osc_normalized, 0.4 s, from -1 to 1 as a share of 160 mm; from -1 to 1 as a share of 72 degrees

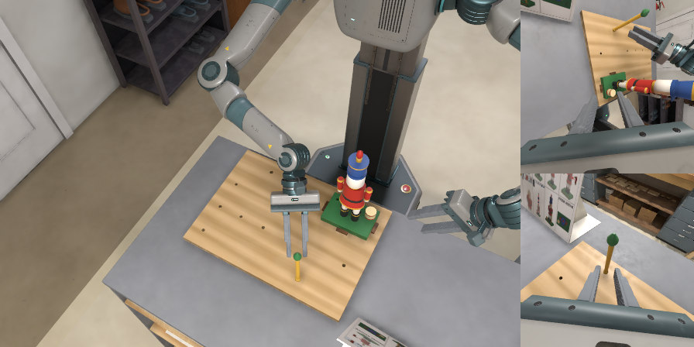R 723 66 951, 61 36 -71, 50 -86 0, 31. L 537 322 1042, 0 -64 -77, 0 -77 64, 45. Base. Camera 1194 330 2101, -46 -34 -82, -51 86 -7

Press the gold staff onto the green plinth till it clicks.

[0.174, 0.106, -0.089, -0.007, -0.001, 0.000, 0.52, 0.000, 0.000, 0.000, 0.000, 0.000, 0.000, 0.29, 0.000, 0.000, 0.000]
